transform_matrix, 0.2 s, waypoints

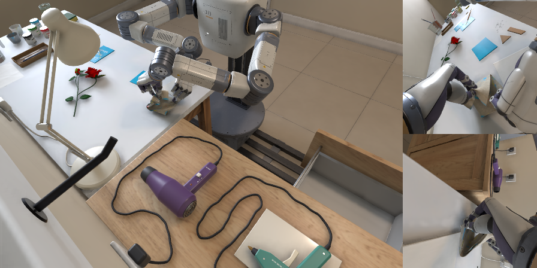R 503 68 765, 57 -36 -74, 54 84 1, 0, tips 13 41 125, 19 49 125, 6 44 63, -10 41 57, -22 42 51. L 560 26 821, 1 -2 -100, -8 100 -2, 0, tips 14 -36 124, 25 -47 125, 7 -50 125, -10 -43 56, -22 -42 51. Base. Camera 955 670 1445, -43 -45 -78, -65 76 -8
right matrix: -0.620 0.539 0.570 0.503 0.405 0.842 -0.356 0.068 -0.672 0.010 -0.741 0.765; gripper: 0.000; thumb: 0.013 0.041 0.125; index: 0.019 0.049 0.125; middle: 0.006 0.044 0.063; ring: -0.010 0.041 0.057; little: -0.022 0.042 0.051
left matrix: -0.997 -0.081 0.005 0.560 -0.081 0.997 -0.016 0.026 -0.004 -0.016 -1.000 0.821; gripper: 0.000; thumb: 0.014 -0.036 0.124; index: 0.025 -0.047 0.125; middle: 0.007 -0.050 0.125; ring: -0.010 -0.043 0.056; little: -0.022 -0.042 0.051
base: 0.000 0.000 0.000

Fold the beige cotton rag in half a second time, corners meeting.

right matrix: -0.622 0.539 0.568 0.503 0.404 0.842 -0.358 0.068 -0.671 0.007 -0.741 0.764; thumb: 0.016 0.055 0.121; index: 0.019 0.037 0.120; ring: -0.010 0.043 0.056; little: -0.021 0.041 0.051
left matrix: -0.995 -0.100 -0.004 0.559 -0.100 0.995 -0.015 0.043 0.005 -0.014 -1.000 0.800; gripper: 0.001; thumb: 0.017 -0.057 0.116; index: 0.021 -0.039 0.121; middle: 0.005 -0.040 0.120; ring: -0.011 -0.043 0.056
